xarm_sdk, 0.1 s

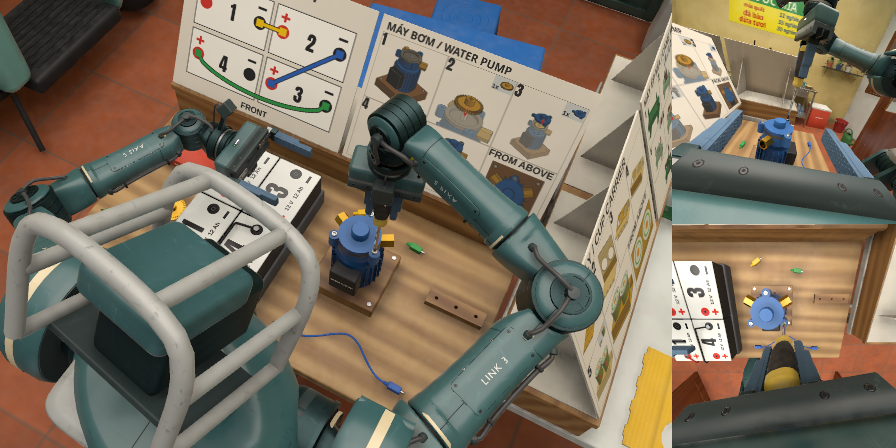R 438 -62 313, 1 0 -100, 23 -97 0, 29. L 466 128 244, 0 -100 0, -100 0 0, 110. Base. Camera -98 -231 1163, 48 22 -85, 47 -88 3
right.set_servo_cartesian([437.8, -62.2, 313.5, -180.0, -0.5, 13.2])
right.set_gripper_position(223)
left.set_servo_cartesian([466.3, 128.3, 243.9, 99.5, -89.9, -9.4])
left.set_gripper_position(850)
base.move(0.0, 0.0, 0.0)

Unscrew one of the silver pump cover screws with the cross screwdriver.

right.set_servo_cartesian([437.8, -62.2, 316.5, -180.1, -0.3, 13.0])
right.set_gripper_position(0)
left.set_servo_cartesian([466.2, 128.2, 243.9, 170.2, -89.9, -80.1])
base.move(-0.1, 0.0, 0.0)
